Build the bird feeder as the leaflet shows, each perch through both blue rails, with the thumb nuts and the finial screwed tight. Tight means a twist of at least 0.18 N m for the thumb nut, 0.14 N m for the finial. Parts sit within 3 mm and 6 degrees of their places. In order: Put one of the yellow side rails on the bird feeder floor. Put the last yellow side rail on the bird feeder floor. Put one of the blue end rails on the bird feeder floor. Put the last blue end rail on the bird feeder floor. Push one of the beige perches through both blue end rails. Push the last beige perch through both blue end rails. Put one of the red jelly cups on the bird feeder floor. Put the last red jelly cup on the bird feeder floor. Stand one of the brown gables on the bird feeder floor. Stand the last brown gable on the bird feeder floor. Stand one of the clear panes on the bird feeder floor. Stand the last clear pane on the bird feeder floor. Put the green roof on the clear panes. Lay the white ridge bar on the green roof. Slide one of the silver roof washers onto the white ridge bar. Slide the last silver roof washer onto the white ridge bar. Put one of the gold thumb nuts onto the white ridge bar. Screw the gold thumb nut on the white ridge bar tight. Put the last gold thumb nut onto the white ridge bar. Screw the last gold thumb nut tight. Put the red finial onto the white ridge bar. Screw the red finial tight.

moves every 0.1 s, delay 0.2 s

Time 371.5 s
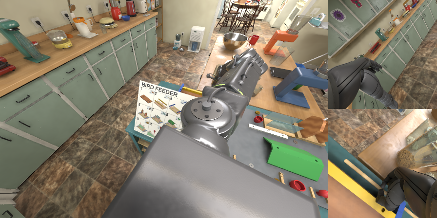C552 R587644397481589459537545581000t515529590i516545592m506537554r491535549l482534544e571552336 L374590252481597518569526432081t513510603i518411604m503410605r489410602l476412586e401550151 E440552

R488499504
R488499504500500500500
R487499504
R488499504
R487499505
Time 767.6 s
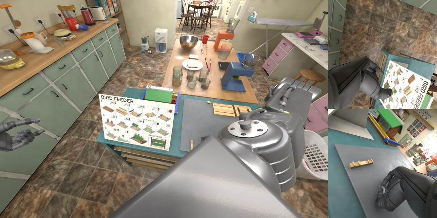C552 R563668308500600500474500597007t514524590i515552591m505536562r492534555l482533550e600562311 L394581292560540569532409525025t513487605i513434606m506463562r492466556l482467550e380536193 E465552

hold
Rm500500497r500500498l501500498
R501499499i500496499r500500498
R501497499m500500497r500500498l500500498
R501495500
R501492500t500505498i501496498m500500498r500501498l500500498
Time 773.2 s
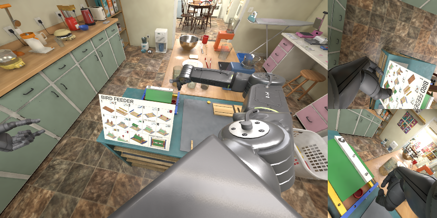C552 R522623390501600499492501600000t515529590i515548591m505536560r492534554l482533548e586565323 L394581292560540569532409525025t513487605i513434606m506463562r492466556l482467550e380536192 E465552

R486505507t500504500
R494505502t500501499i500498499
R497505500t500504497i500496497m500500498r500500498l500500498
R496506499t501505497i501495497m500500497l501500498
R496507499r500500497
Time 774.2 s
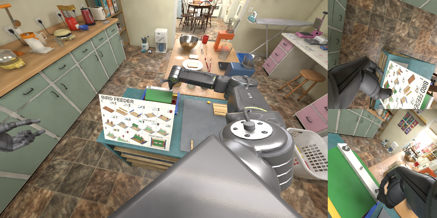C552 R511628396501600500492500600000t515535590i517543592m505537558r492534552l483533547e575572329 L394581292560540569532409525025t513487605i513434606m506463562r492466556l482467550e380536192 E465552

Rm500500498r500500498l500501499
Rm500501498l500501499
Rr499501499
Rr499501499l500501499
hold
Rr500501499
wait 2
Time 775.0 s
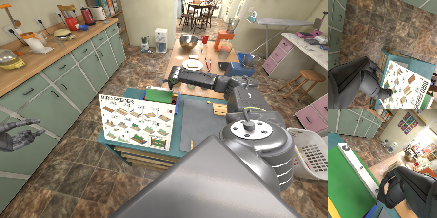C552 R511628396501600500492500600000t515535590i517543592m505538554r491535548l482534544e575572329 L394581292560540569532409525025t513487605i513434606m506463562r492466556l482467550e380536192 E465552

hold
hold
R500499498
hold
hold
R500499499
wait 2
R509496498500499500500
R518493496
R524491495500498501500
R525492494
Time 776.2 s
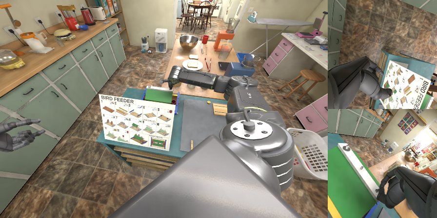C552 R511628396501600500491500600000t515535590i517543592m505538554r492535548l482534544e575572328 L394581292560540569532409525025t513487605i513434606m506463562r492466556l482467550e380536192 E465552

R525497495t500499500i499500499m500499502r500500501l500500501
R526502496500498500500t499490501i498510500m500499506r500500503
R527507496t499484500i497517500m500499507r500499503l500499504
R528508496500498499500i497517500m500500506r500499506l500499503
R529509495t500490500
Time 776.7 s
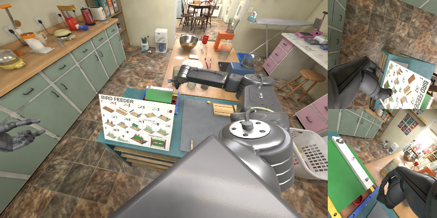C552 R522626394500600500489500599000t514533591i516545591m505537556r492535549l482534545e584567325 L394581292560540569532409525025t513487605i513434606m506463562r492466556l482467550e380536192 E465552

R528510494500498500500t500495500m500500502r500499503l500500501
R521517495l500500501
R513523497500498500500l500500501
R508528499l500500501
R506529501500499500500l500500501
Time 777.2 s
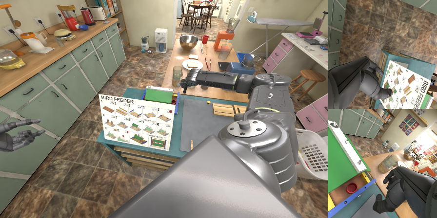C552 R534631392500600500486500599019t514517591i514562592m505536562r492534555l482533548e590564320 L394581292560540569532409525025t513487605i513434606m506463562r492466556l482467550e380536192 E465552

R505529500500499500500
R505528499500499500500l501499501
R506528499500499500500
R506528499500499500500
R505523499500499500500
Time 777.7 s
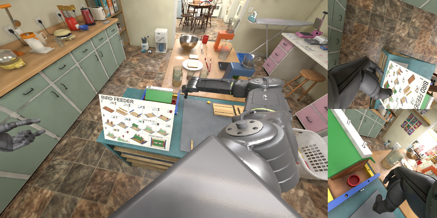C552 R537644393500600500484500599020t514517591i514562592m505536563r492534555l482533549e589568320 L394581292560540569532409525025t513487605i513434606m506463562r492466556l482467550e380536192 E465552

R503517498
R502509498
hold
hold
hold
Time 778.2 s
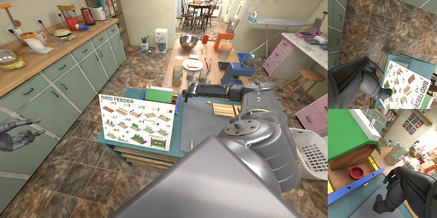C552 R538653393500600499483501599020t514517591i514562592m505536563r492533555l482532550e587572320 L394581292560540569532409525025t513487605i513434606m506463562r492466556l482467550e380536192 E465552

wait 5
Rt500500501i500501502
R500500499t501496506i499506508
Rt501486513i499516513
Rt501477512i499522510
R500499499t499478507i500517505
Rt498486501
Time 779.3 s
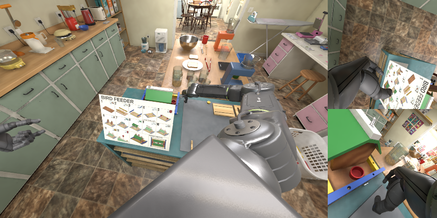C552 R538654393500600500483500599028t514512597i512569600m505536563r492533555l482532550e587573321 L394581292560540569532409525025t513487605i513434606m506463562r492466556l482467550e380536192 E465552

Rt498493499i500505499
Ri500503499
hold
R500500499500501501500t500506501i500491501
R500501500500502503500t500512501i500489501
R499503500501505507500t500516501i500489501
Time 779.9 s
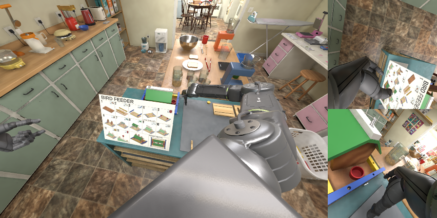C552 R538654393500600500483500599061t513489603i512589604m505536563r492533555l482532550e587573321 L394581292560540569532409525025t513487605i513434606m506463562r492466556l482467550e380536192 E465552

R500505501501507511500t500513500i500489500
R500506501501509513500t500512500i500487500
R500506501500510514500i500488500
R499507500500511514500t500506500i500495500
R499507500500511515500i500496500e499506498
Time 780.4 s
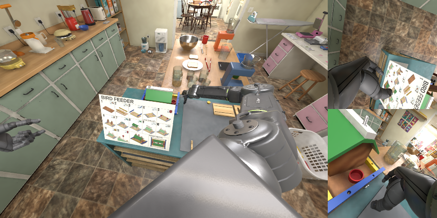C552 R538656393489599501491498600034t513507604i512571605m505536563r492533555l482532550e587574320 L394581292560540569532409525025t513487605i513434606m506463562r492466556l482467550e380536192 E465552

R499507501501511515500t500502500
R498507501501511515500t500503500
R498507501501511514500i500496500m500500499
R498507500500511514500t500507499i501492499m500500497r500500498l500501498
R498506500500509512500t500501500i500499500m500501500r500500501l500500501
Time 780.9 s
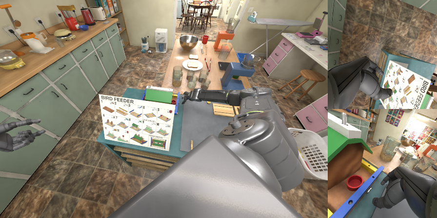C552 R536659394467594504508498600024t513514604i512563605m505536563r492533555l482532550e587577318 L394582292560540569532409525025t513487605i513434606m506463562r492466556l482467550e380536192 E465552

R497506499i500502500m500500501r500500501l500500501
R497506499
R497505499
R497506500
R496505500
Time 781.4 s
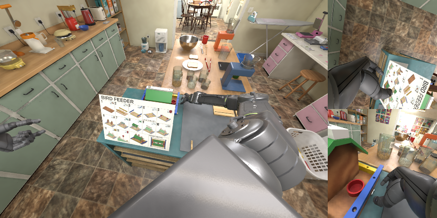C552 R535662395454588509519500598020t513516604i513562605m505536562r492533556l482533550e586582316 L394582292560540569532409525025t513487605i513434606m506463562r492466556l482467550e380536192 E465552

R497505500
R498503500
hold
R499500499
hold
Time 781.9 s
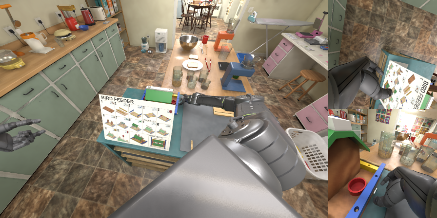C552 R533665395454588509519500598021t513516604i513562605m505536562r492533556l482533550e584584317 L394582292560540569532409525025t513487605i513434606m506463562r492466556l482467550e380536192 E465552

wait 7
R500499499
R499500499
R498501499
R498502499
R498502499
R498502498
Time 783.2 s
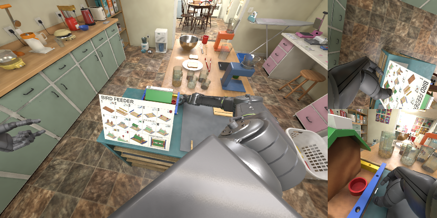C552 R533665395454588509519500598021t513516604i513562605m505536562r492533556l482533550e583585317 L394582292560540569532409525025t513487605i513434606m506463562r492466556l482467550e380536192 E465552

R498502498
R499502498
R499501499
R500501499
hold
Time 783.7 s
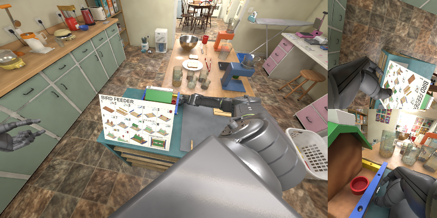C552 R532666395454588509519500598021t513516604i513562605m505536562r492533556l482533550e583586317 L394582292560540569532409525025t513487605i513434606m506463562r492466556l482467550e380536192 E465552

hold
hold
R500499499
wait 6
R499500498
hold
hold
hold
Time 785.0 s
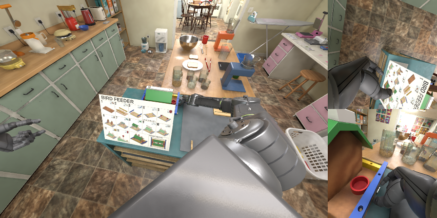C552 R531667395454588509519500598021t513516604i513562605m505536562r492533556l482533550e582587317 L394582292560540569532409525025t513487605i513434606m506463562r492466556l482467550e380536192 E465552

Rt500503500i500498500
Rt500505500i500496500
Rt500505500i500496500
Rt500505500i500496500
Rt500504500i500496500
Rt500504500i500496500
Rt500504500i500496500
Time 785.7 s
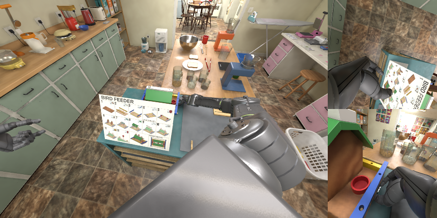C552 R531667395454588509519500598014t512521604i513558605m505536562r492533556l482533550e582587317 L394582292560540569532409525025t513487605i513434606m506463562r492466556l482467550e380536192 E465552

Rt500504500i500496500
Rt500504500i500495500
Rt500501500i500499500
Rt501505499i501495499m500500499r500500499l500500499
Rm500500498r500500498l500500498
